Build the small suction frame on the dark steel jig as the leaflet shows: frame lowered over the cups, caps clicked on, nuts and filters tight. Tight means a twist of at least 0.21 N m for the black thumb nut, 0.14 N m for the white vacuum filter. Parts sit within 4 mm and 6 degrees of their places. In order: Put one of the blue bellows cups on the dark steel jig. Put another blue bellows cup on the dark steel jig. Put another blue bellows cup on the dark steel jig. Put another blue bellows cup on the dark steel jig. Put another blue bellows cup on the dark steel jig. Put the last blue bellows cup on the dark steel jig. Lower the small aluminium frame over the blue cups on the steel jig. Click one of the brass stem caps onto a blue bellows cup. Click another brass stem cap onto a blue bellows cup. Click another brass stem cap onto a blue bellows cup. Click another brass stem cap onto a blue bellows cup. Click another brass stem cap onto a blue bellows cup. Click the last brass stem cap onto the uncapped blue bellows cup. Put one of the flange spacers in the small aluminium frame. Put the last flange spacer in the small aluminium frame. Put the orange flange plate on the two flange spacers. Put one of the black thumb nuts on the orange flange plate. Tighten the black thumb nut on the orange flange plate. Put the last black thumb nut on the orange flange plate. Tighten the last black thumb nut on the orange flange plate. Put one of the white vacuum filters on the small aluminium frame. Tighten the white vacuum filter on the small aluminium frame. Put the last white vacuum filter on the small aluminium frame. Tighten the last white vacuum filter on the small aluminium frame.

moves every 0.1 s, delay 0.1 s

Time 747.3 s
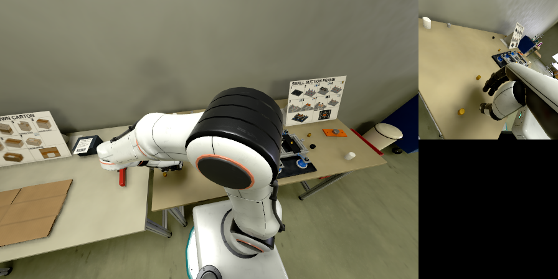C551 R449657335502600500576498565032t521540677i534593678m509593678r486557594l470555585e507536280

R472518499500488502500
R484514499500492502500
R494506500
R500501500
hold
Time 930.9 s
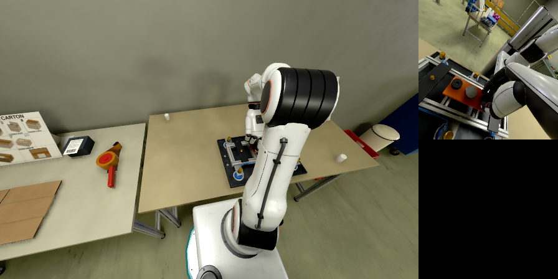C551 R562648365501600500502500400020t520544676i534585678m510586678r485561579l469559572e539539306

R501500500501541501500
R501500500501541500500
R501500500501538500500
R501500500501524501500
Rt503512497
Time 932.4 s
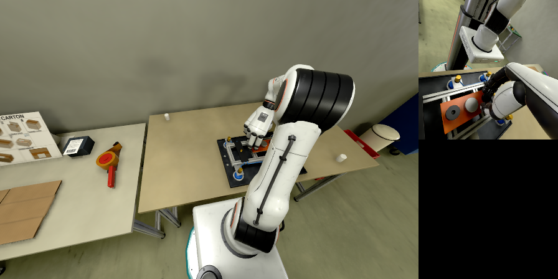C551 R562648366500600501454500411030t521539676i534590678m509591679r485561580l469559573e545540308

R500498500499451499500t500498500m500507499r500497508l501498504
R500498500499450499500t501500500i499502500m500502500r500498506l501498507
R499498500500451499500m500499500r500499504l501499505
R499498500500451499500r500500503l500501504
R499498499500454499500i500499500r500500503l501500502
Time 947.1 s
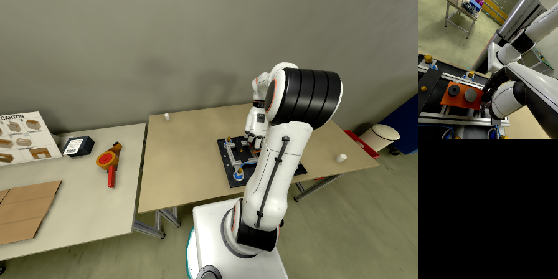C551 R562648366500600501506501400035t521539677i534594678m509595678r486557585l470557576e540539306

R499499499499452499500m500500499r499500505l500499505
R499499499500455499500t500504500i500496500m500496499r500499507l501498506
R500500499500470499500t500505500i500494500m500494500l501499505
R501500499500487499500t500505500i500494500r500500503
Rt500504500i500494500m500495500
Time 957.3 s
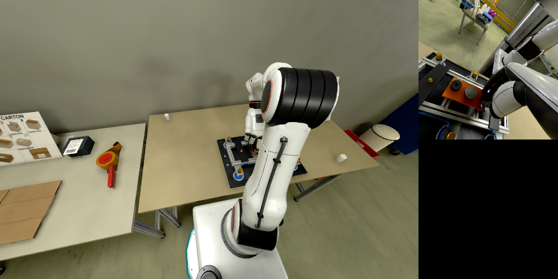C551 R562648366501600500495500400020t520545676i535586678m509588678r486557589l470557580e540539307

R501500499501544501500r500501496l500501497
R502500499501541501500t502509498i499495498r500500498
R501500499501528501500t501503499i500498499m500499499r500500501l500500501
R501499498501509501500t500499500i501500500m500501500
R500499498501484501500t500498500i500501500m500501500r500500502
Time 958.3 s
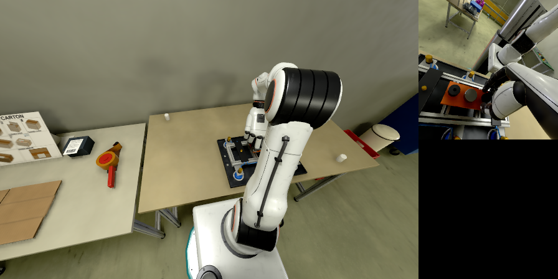C551 R562648366499600501506501400034t520539676i535594678m509595678r487557589l469557579e540539306

R499499499500454499500i499501500r499500503l500500502
R499499499499457499500t501503500i500496500m500498500r499500504l501498505
R500499499499472499500t500505500i500494500m500496500l501498504
R500499500500488499500i500494500m500496500
R500499501500497499500t500504500i500494500m500495500
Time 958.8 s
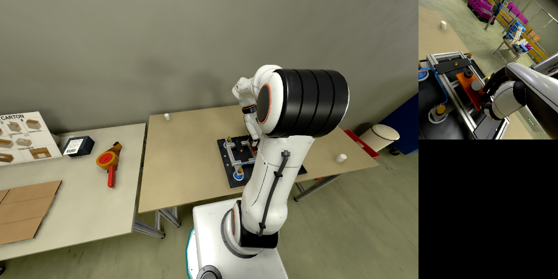C551 R562648366500600500562500422028t521542676i534590678m509592678r486557594l470555584e535535297

Rt500503500i500494500m500495500
R500500499t501500500i500497499m500495500
Rt500501500i499497499m500499500
Rt501506499i499496499m500499499r500501498l500500498
Rt501511497i499494498m500497498r500500496l501500496
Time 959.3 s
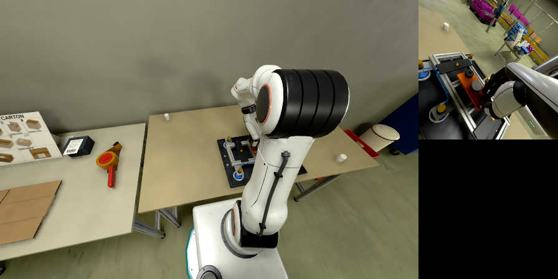C551 R562648366500600500562500422024t521542677i534587678m509588678r486557594l470555584e535535297

R500500500500503500500t501511497r500500496
R500500500501519500500t501511497i499493498m500495498r500500496l501501496
R500500500501536500500r500500496l501501496
R500500500500544500500t501511497i498492498r500501496
R500499499500545501500t502512497m500494498r500501496l500501497
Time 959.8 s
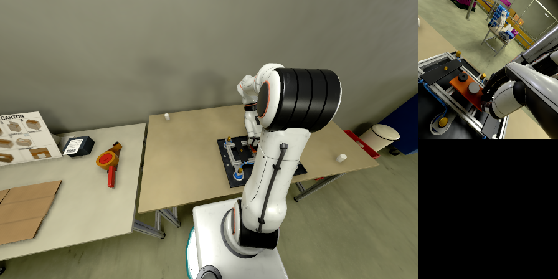C551 R562648366501600500530500405021t521545676i534586678m509588677r486557587l470557578e537537302

R501500499500545501500r500501496l500501497
R501500499500545501500r500501496l500501497
R501499499501544501500
R501499498501542501500t501509498i499494499m499496499l500501498
R501499499501527501500t500503499i500498499m500499499r500500501l500500501
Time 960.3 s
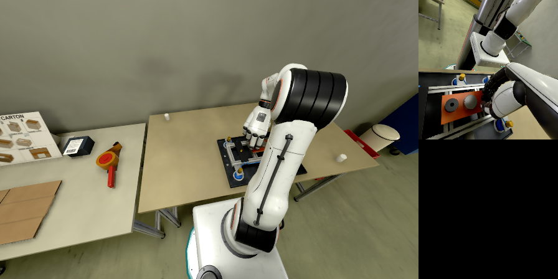C551 R562648366501600499441500419021t521544676i534586678m509588677r486558582l469558574e547540308

R501499499501508501500t500499500i500501500m500501500
R500499499501483500500i500502500m501501500
R500499499501463500500t501498500i500502500m500501500
R499500500501454500500t500498500i500503500m500502500
R499500500500453500500t500495500i500506500m500506500r500499502l500499502
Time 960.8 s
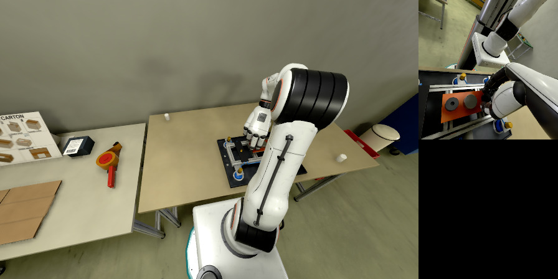C551 R562648366500600500464500407026t521542676i534589678m509590678r486558583l469558575e545540308

R500500500499453499500t500496500i499506500m500506500r500499506l500500504
R500499499499453499500m500503500l500500504
R499499499500453499500r499500506l500500504
R499499499500456499500r499501504
R499499499500473499500r500500503l500500502
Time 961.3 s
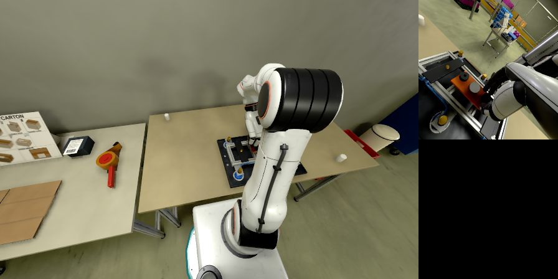C551 R562648366499600500556501417036t521538676i533595678m509595678r486557591l469557581e535535299

R499499499500491499500r500500503l501500502
hold
Rt500502500i500496499m500498500l501498503
Rt500504500i500494499m500496500
Ri500494500m500495500
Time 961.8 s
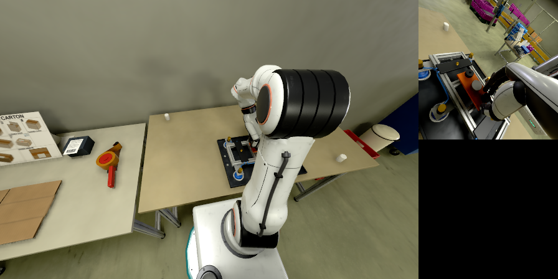C551 R562648366500600500562500422031t521540676i533592678m509593678r486557594l470556584e535535297

Rt500503500m500495500
Rt500503500i500496500m500495500
Rt500503500i500494500m500495500
Rt500503500i500499500m499500500
Rt500502499i500499499m500499499r500500499
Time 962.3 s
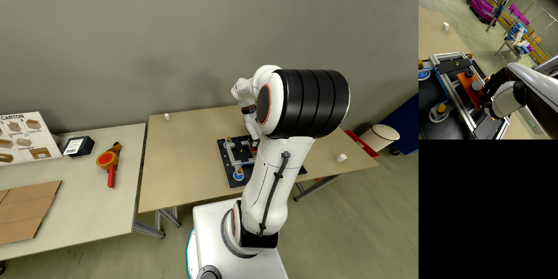C551 R562648366500600500562500422024t521543677i534588678m509588678r486557594l470555585e535535297

Rt501507498i499497498m500497498r500501497l501501497
Rt501509497i499494498m500495498r500500496l501501496
R500499500500503500500r500500496
R501499500500519500500r500500496l501501496
R501500500500536500500t501508498r500500496
R501500500500544500500t501509498m500495498r500501496l500501497
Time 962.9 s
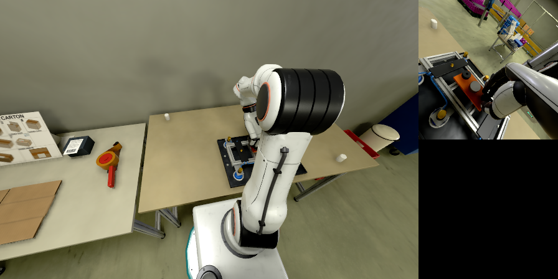C551 R562648366501600500546500411021t521545676i534587678m509587677r486557588l470557579e536536300

R501499499500545501500t502510498i499494499r500501496l500501497
R501499499501545501500r500501496l500501497
R501500499501545501500i499494498r500501496l500501497
R501499499500545501500
R501499500500542501500t501507498i499496499m500496499l500500498
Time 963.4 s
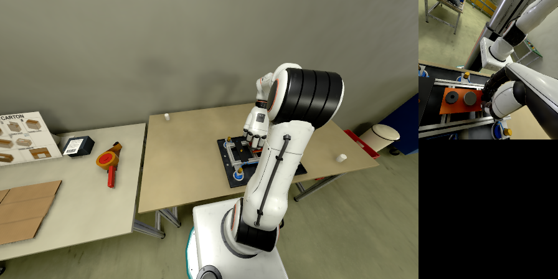C551 R562648366501600499454500411021t521545676i534587678m509587677r486558582l469559574e545540309

R501499500501528501500t501503500i500499500m500499500r500500501l500500501
R501499499502509501500t500499500i500501500m500501500
R500499499501484500500t500498500i500501500
R500499500501464500500t500498500i500502500m500502500
R499500500500456500500t500498500i500502500m500502500
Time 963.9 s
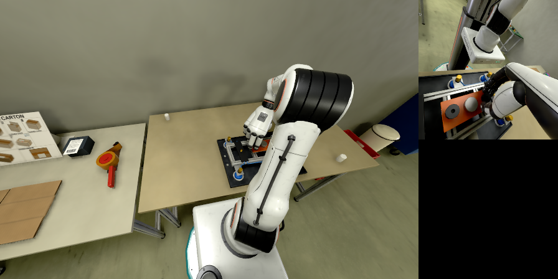C551 R562648366500600500449500414025t521543676i534589678m509589678r486558583l469559575e547540308

R499500499500454499500t500495500i500506500m500505500r500499502l501499501
R499500500500454499500t500496500m500505500r499500505l500499502
R499499500499454499500t501497500r499500505l501497505
R499499499499454499500r500500505l501498505
R499499499500457499500t501503500i499495499m500497500r500499507l501498507
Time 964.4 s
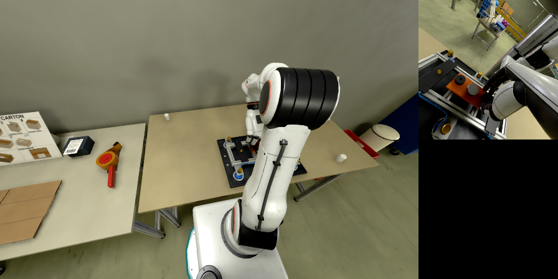C551 R562648366499600500540500408036t521538676i534595678m509595678r486558589l470556580e537537302

R499499499500472499500t500504500i499493499m500495500r500499505
R500499499500488499500i500494500m500495500
Rt500503500i500496500m500495500
R500500499t500503500i500502500m500495500
Rm499500500
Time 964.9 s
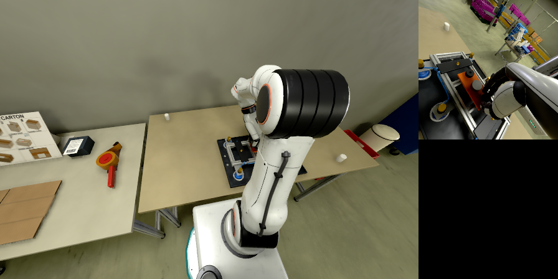C551 R562648366500600500563500422025t521543676i534589678m509590678r486557594l470555585e535535297

Rt500499500i500499500m500499499
Rt500503499i500495499m500496498r500500499l500501499
Rt500508498i499493499m500494498r500500496l501501496
R500500500500503500500t501509498i499494499m499494498
R500499500500519500500t501509498m499494498r500500496l501501496
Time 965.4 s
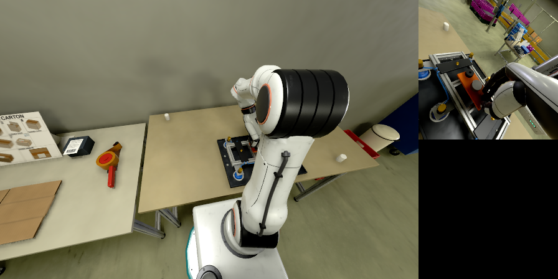C551 R562648366500600500561500421022t521545676i534588678m509589678r486557590l470556581e535535298

R501499500500536500500t501506499i499496499m500495499r500500496l501501496
R501500501500544500500t501507498i499495498r500501496
R501500500500545501500t501508498m500495498r500501496l500501497
R501500499501545501500t501509497i499494498m500494497r500501496l500501497
R501500499501545501500r500501496l500501497
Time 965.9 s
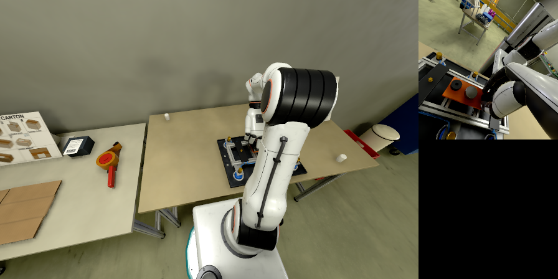C551 R562648366501600500487500401022t521545676i534588678m509588678r486558584l470558576e542540308

R501499499500544501500r500501496l500501497
R501499498500542501500t501507499i499496499m500496499r500501498
R501499498501528501500t500502500i500499500m500499500r500500501l500500501
R501499498502508501500t501500500i500501500m500501500r500499502
R500499499501483500500t501499500i500502500m500501500
